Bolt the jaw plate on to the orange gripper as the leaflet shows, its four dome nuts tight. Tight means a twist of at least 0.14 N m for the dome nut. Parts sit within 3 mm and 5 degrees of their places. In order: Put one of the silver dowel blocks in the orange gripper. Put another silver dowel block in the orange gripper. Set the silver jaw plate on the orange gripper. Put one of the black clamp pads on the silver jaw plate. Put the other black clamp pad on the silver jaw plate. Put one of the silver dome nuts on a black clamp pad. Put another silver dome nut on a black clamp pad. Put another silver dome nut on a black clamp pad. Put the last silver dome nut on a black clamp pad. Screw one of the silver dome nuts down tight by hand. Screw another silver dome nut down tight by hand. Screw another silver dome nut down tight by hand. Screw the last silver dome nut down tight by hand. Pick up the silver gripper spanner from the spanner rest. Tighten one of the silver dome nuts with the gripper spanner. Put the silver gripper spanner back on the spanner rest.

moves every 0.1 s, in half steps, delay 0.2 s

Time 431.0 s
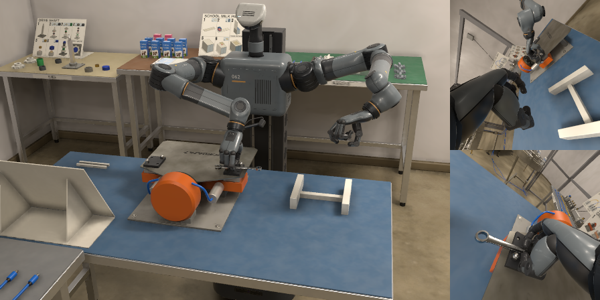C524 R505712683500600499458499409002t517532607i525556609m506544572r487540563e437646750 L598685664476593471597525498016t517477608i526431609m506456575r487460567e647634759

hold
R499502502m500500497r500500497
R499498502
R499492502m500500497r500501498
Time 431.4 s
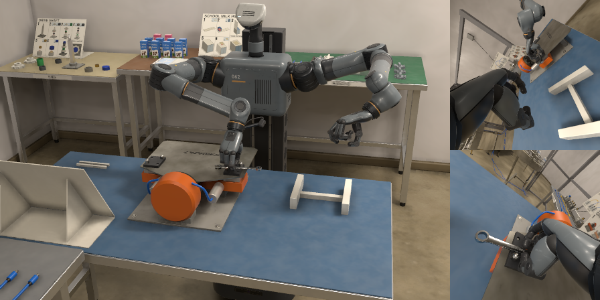C524 R505711683500600499458499409002t517532607i525556609m506544568r487540560e437646750 L598685664476593471597525498016t517477608i526431609m506456575r487460567e647634759

R500486500
R500482500e501482503
R500482500t500505498m500501498r500501499e501484503
R500480500
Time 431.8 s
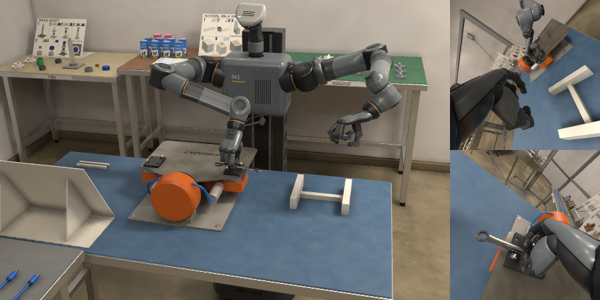C524 R505710683500600500458500409001t518532608i525556609m506544565r487541558e437645751 L598685664476593471597524498016t517477608i526431609m506456575r487460567e647634759

R500480500
R500482500
R500484500
R500488500
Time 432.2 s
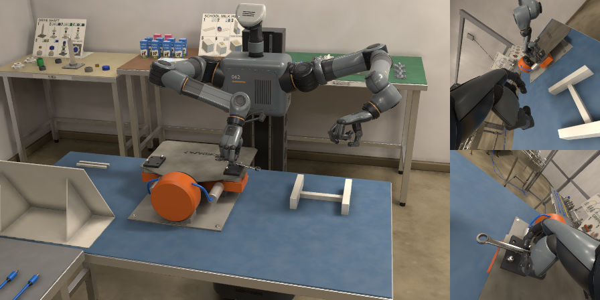C524 R505706683500600500458500409002t517532608i525556609m506545564r487542557e437642751 L598685664476593471597525498016t517477608i526431609m506456575r487460567e647634759

hold
hold
hold
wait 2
R496488500
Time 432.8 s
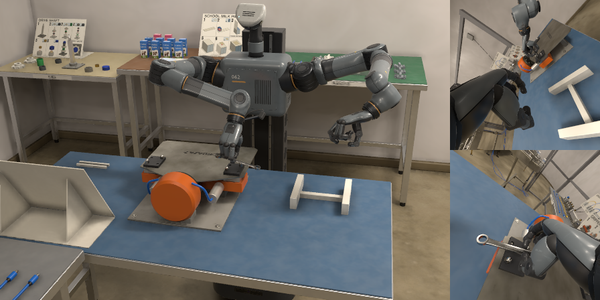C524 R505704683500600500458500409002t517532608i525556609m506545564r487542557e437641752 L598685664476593471597524498016t517477608i526431609m506456575r487460567e647634759

R488474500
R471460501
R451454503
R430466507e452482544
R417480510e447486552
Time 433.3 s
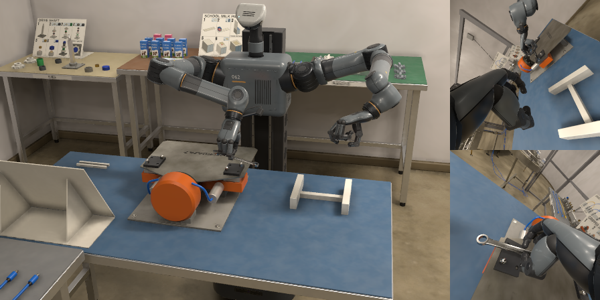C524 R502699683500600500458500409002t517532608i525556609m506545564r487542557e435639754 L598686664476593471597525498016t517477608i526431609m506456575r487460567e647634759

R412492510e448494555
R414496511e452498555
R414498511503502499500
R413498513
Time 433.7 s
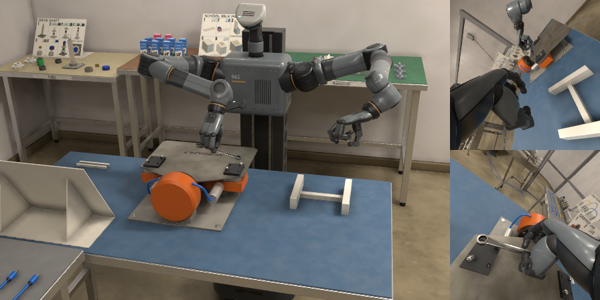C524 R486694685500600499458499409002t517532608i525556609m506545564r487542557e424637764 L598685664476593471597525498016t517477608i526431609m506456575r487460567e647634759

R411498512
R412498510
R414498511
R414498511e475496560
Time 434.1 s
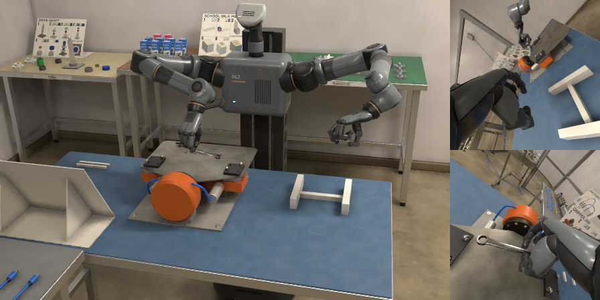C524 R467694687500600500457500410002t517532608i525556609m506545564r487542557e415637777 L598685664476593471597525498016t517477608i526431609m506456575r487460567e647634759

R414500511e479496558
R414500511e483496555
R412500510
R412500510
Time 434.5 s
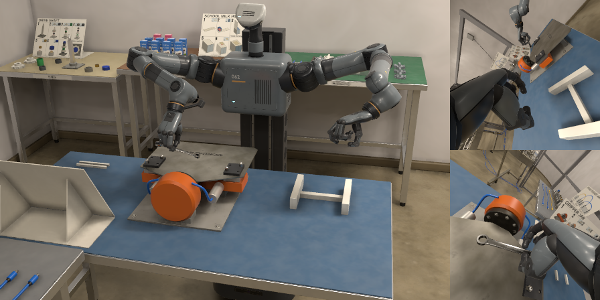C524 R448693690500600500458500409002t517532608i525556609m506545564r487542557e410637790 L598685664476593471597525498016t517477608i526431609m506456575r487460567e647634759

R412502510
R412500510
R414502511
R414500511
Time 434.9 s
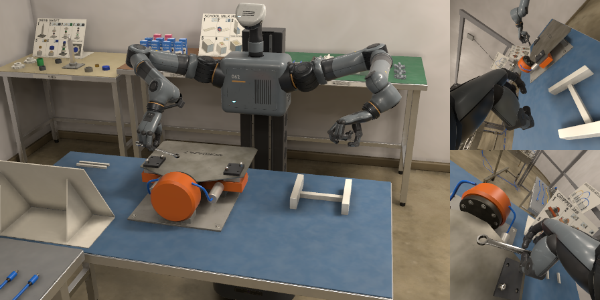C524 R429694692500600500457500410002t517532608i525556609m506545564r487542557e407637800 L598685664476593471597525498016t517477608i526431609m506456575r487460567e647634759

R413502513
R412500510
R414500511t502505498r500501499
R412502510
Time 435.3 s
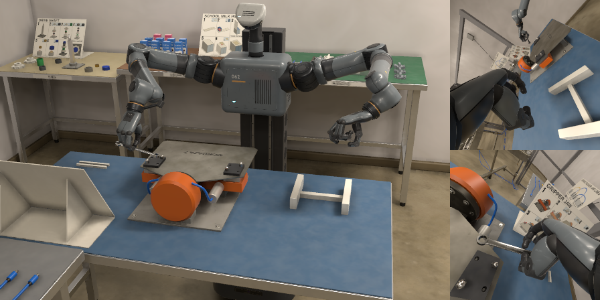C524 R410694695499600500457500410002t517532608i525556609m506545564r487542557e406638807 L598685664476593471597525498016t517477608i526431609m506456575r487460567e647634759

R415506509e500498507
R414510511e501498503
R417520510e499502497
R422532509
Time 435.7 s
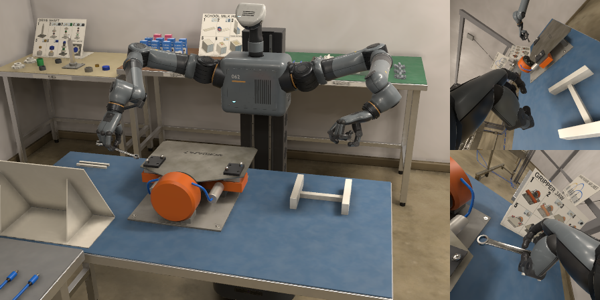C524 R392695697499600500457500410002t517532608i525556609m506545564r486543556e406638810 L598685664476593471597525498016t517477608i526431609m506456575r487460567e647634759

R425542508
R428546508498500499500
R428550508
R429548509500500500500
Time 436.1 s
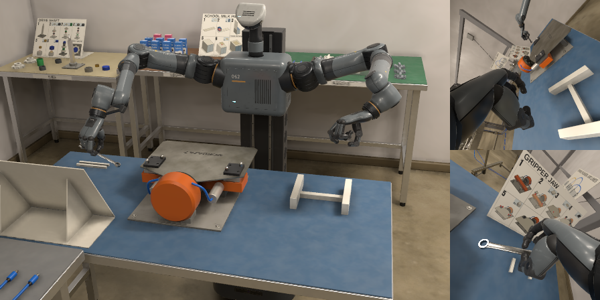C524 R374701699499600500457499410002t517532608i525556609m506545564r486543556e406639808 L598685664476593471597524498016t517477608i526431609m506456575r487460567e647634759

R432548508
R436548505
R446550505
R459548506
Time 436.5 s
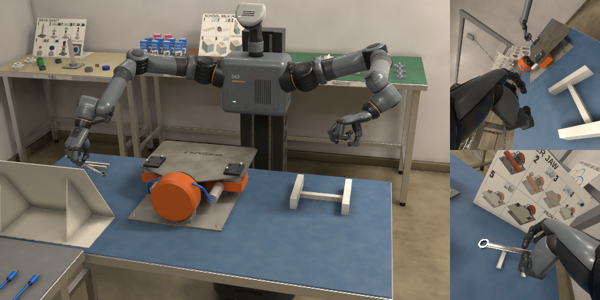C524 R359712700500600499457500410002t517532608i525556609m506545564r486543556e405644803 L598685664476593471597524498016t517477608i526431609m506456575r487460567e647634759

R476542504
R492534502
R500524500
R499514502
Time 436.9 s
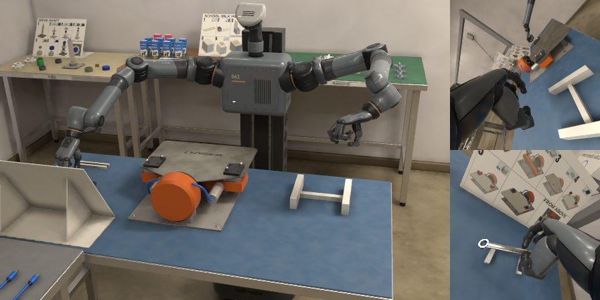C524 R350722701500600499457500410002t517532608i525556609m506545564r486543556e405650797 L598685664476593471597524498016t517477608i526431609m506456575r487460567e647634759

R500506500
hold
hold
hold
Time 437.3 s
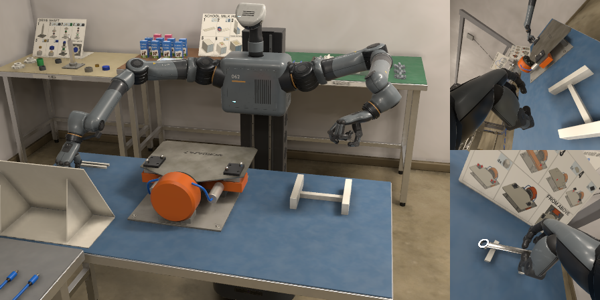C524 R350726701500600499457499410002t517532608i525556609m506545564r486543556e405652796 L598685664476593471597524498016t517477608i526431609m506456575r487460567e647634759

hold
R500506500
R500514500e501502491
R500520500e501502487
R500520500e501506494
